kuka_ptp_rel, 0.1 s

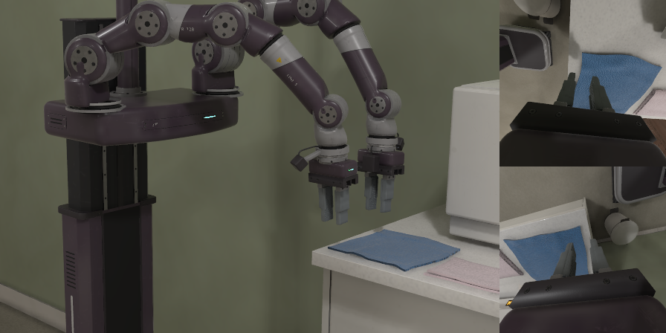R joints -30 61 17 59 4 40 -60, 516 81 978, 3 7 -100, -100 5 -3, 30. L joints 6 53 17 77 8 31 -105, 533 220 979, 4 -7 -100, 100 -5 4, 29. Torso joints 872. Camera 1507 -1272 1434, -66 72 -21, 74 68 1

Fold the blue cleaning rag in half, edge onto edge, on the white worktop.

R: PTP_REL {A1 -0.16, A2 2.42, A3 -0.54, A4 -1.97, A5 -0.01, A6 0.11, A7 0.18}
L: PTP_REL {A1 0.20, A2 1.49, A3 0.30, A4 -0.89, A5 0.21, A6 -0.85, A7 -0.44}
